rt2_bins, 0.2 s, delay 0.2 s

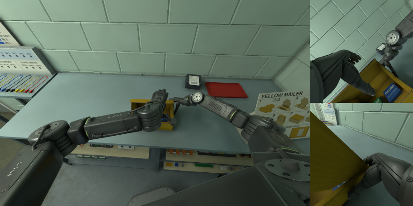R 561 -251 859, -10 58 -81, 99 17 -1, 81, tips 12 -10 103, 17 89 104, 3 89 105, -11 90 102, -23 88 85. L 469 -161 1042, 39 -25 -89, -76 46 -46, 81, tips 13 11 103, 18 -90 104, 3 -90 105, -11 -90 102, -23 -88 86. Base. Head -15 49. Camera 129 -23 1463, 63 -17 -76, -27 -96 0

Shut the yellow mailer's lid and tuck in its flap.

0 128 128 128 128 128 128 0 128 128 128 128 128 128 128 128 128 128 128 128 128 128 128 128 128 128 129 128 128 0 128 128 128 128 128 128 128 128 128 128 128 128 128 128 128 128 128 128 128 128
